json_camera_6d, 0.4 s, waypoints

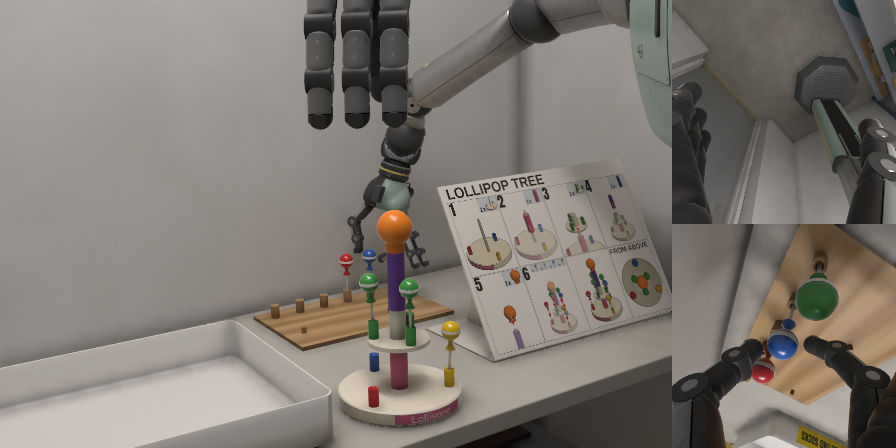R 69 51 1754, -27 95 18, 85 32 -41, 34, tips 0 -27 145, 23 102 129, 0 25 146, -23 102 130. L 24 -92 622, 5 97 23, 15 -24 96, 126, tips 0 76 145, 23 -74 147, 0 -74 147, -23 -74 147. Base. Camera 562, -4 -97 -23
{"right": {"position": [0.069, 0.051, 1.754], "rotation": [0.449, -0.047, 0.893, 0.853, 0.321, -0.412], "gripper": 0.034, "thumb": [0.000, -0.027, 0.145], "index": [0.023, 0.102, 0.129], "middle": [0.000, 0.025, 0.146], "ring": [-0.023, 0.102, 0.130]}, "left": {"position": [0.024, -0.092, 0.622], "rotation": [-0.987, 0.009, 0.160, 0.154, -0.236, 0.960], "gripper": 0.126, "thumb": [0.000, 0.076, 0.145], "index": [0.023, -0.074, 0.147], "middle": [0.000, -0.074, 0.147], "ring": [-0.023, -0.074, 0.147]}, "base": [0.000, 0.000, 0.000]}

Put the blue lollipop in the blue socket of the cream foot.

{"right": {"position": [0.068, 0.056, 1.755], "rotation": [0.439, -0.052, 0.897, 0.858, 0.321, -0.401], "gripper": 0.023, "thumb": [0.000, -0.022, 0.145], "index": [0.023, 0.103, 0.129], "middle": [0.000, 0.020, 0.146], "ring": [-0.023, 0.102, 0.129]}, "left": {"position": [0.025, -0.092, 0.621], "rotation": [-0.987, 0.007, 0.160, 0.154, -0.237, 0.959], "gripper": 0.126, "thumb": [0.000, 0.076, 0.145], "index": [0.023, -0.074, 0.147], "middle": [0.000, -0.074, 0.147], "ring": [-0.023, -0.074, 0.147]}, "base": [0.000, 0.000, 0.001]}
